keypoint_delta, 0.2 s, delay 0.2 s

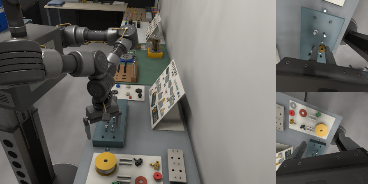R -110 583 613, 0 100 0, -86 0 -51, 110. L -136 734 878, 0 100 0, -100 0 1, 22. Camera 1705, 2 54 84, 100 -4 0

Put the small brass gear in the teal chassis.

R500500500 L499511499505500500496500500
